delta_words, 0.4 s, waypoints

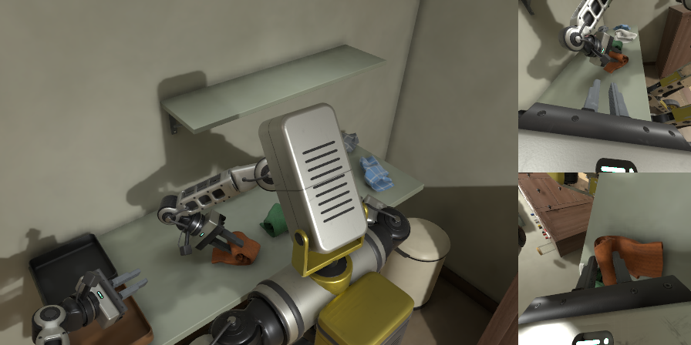R -66 866 808, 78 62 -3, -62 78 3, 29. L -277 776 625, 59 28 76, 65 40 -64, 17. Base. Camera 917, 0 60 80, 100 0 0

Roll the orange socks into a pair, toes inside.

R left 18 up 15 away 1 tipleft 5 L right 0 tipright 1 B500500500
